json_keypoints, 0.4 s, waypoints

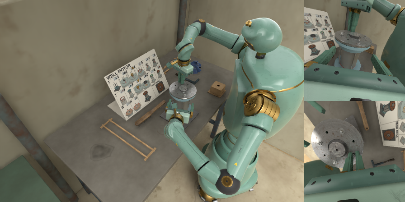R 429 -23 237, -1 0 -100, 78 -63 0, 9. L 407 120 199, -3 -99 -14, -100 4 0, 108. Base. Camera 374 871 952, 18 -69 -70, -97 -24 -1
{"right": {"points": [429.6, -22.6, 357.1, 417.5, -13.5, 237.2, 440.4, -31.9, 237.0]}, "left": {"points": [411.2, 238.5, 215.1, 343.0, 121.9, 198.6, 471.2, 117.4, 198.9]}, "base": [0.0, 0.0, 0.000]}

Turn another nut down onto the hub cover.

{"right": {"points": [428.4, -23.2, 356.6, 427.2, -10.1, 236.5, 429.3, -36.7, 236.6]}, "left": {"points": [411.3, 238.2, 215.9, 343.0, 121.6, 199.3, 471.3, 117.2, 199.7]}}
